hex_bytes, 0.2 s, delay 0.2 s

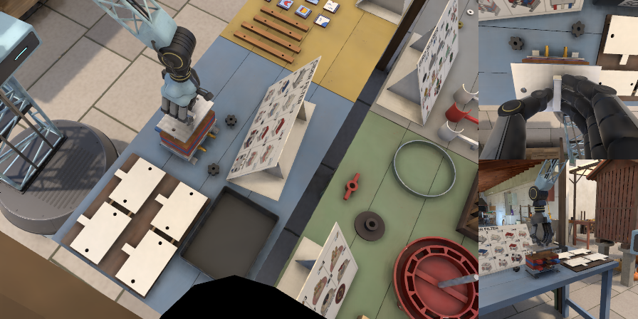R -142 1041 639, -3 100 -5, -52 -5 -85, 10, tips 0 -20 175, 30 14 178, 0 14 178, -30 14 178. Base. Camera 1222, 3 91 41, 100 -3 0

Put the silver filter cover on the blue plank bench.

800800800800800800FFF800800800800800800800800800800800800800800800
